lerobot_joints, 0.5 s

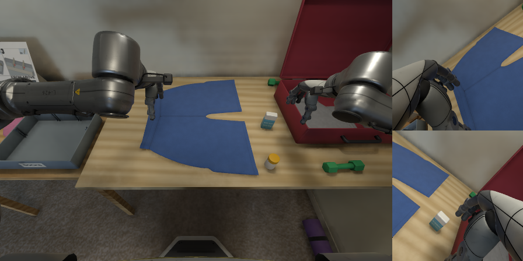R joints 27 77 -25 136 52 -79 60, 551 -352 1001, 0 0 -100, 100 0 0, 82, tips 11 2 134, 25 101 135, 6 100 135, -11 101 131. L joints 66 55 -57 143 52 -103 92, 528 126 1047, 0 0 -100, -100 0 0, 81, tips 11 -2 134, 25 -100 136, 6 -100 135, -11 -101 131. Torso joints 709. Base. Head 0 50. Camera 131 -2 1402, 63 0 -77, 0 -100 0
{"right_j1.pos": 26.7, "right_j2.pos": 76.6, "right_j3.pos": -25.0, "right_j4.pos": 135.9, "right_j5.pos": 51.6, "right_j6.pos": -78.6, "right_j7.pos": 59.8, "right_grip.pos": 79, "right_thumb_x.pos": 10.7, "right_thumb_y.pos": 2.3, "right_thumb_z.pos": 133.8, "right_index_x.pos": 24.7, "right_index_y.pos": 100.6, "right_index_z.pos": 135.3, "right_middle_x.pos": 6.4, "right_middle_y.pos": 99.8, "right_middle_z.pos": 135.3, "right_ring_x.pos": -11.3, "right_ring_y.pos": 100.5, "right_ring_z.pos": 131.3, "left_j1.pos": 66.1, "left_j2.pos": 54.8, "left_j3.pos": -56.7, "left_j4.pos": 143.3, "left_j5.pos": 52.2, "left_j6.pos": -103.1, "left_j7.pos": 92.5, "left_grip.pos": 78, "left_thumb_x.pos": 10.7, "left_thumb_y.pos": -2.3, "left_thumb_z.pos": 133.8, "left_index_x.pos": 24.7, "left_index_y.pos": -99.7, "left_index_z.pos": 135.6, "left_middle_x.pos": 6.4, "left_middle_y.pos": -99.8, "left_middle_z.pos": 135.3, "left_ring_x.pos": -11.3, "left_ring_y.pos": -100.7, "left_ring_z.pos": 131.3, "t1.pos": 708.5, "forward.pos": 0.0, "left.pos": 0.0, "turn_left.pos": 0.0, "pan.pos": 0.0, "tilt.pos": 50.5}

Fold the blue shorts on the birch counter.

{"right_j1.pos": 32.4, "right_j2.pos": 66.2, "right_j3.pos": -35.3, "right_j4.pos": 142.0, "right_j5.pos": 41.6, "right_j6.pos": -89.7, "right_j7.pos": 68.8, "right_grip.pos": 65, "right_thumb_x.pos": 11.3, "right_thumb_y.pos": 7.2, "right_thumb_z.pos": 133.7, "right_index_x.pos": 24.6, "right_index_y.pos": 94.9, "right_index_z.pos": 135.3, "right_middle_x.pos": 6.4, "right_middle_y.pos": 93.6, "right_middle_z.pos": 135.3, "right_ring_x.pos": -11.3, "right_ring_y.pos": 95.2, "right_ring_z.pos": 131.3, "left_j1.pos": 59.3, "left_j2.pos": 57.5, "left_j3.pos": -59.6, "left_j4.pos": 140.7, "left_j5.pos": 43.8, "left_j6.pos": -96.4, "left_j7.pos": 88.1, "left_grip.pos": 57, "left_thumb_x.pos": 12.8, "left_thumb_y.pos": -25.2, "left_thumb_z.pos": 133.0, "left_index_x.pos": 24.7, "left_index_y.pos": -84.7, "left_index_z.pos": 135.5, "left_middle_x.pos": 6.4, "left_middle_y.pos": -90.2, "left_middle_z.pos": 135.3, "left_ring_x.pos": -11.2, "left_ring_y.pos": -94.5, "left_ring_z.pos": 131.3, "t1.pos": 709.0, "forward.pos": 0.0, "left.pos": 0.0, "turn_left.pos": 0.0, "pan.pos": 0.0, "tilt.pos": 50.5}
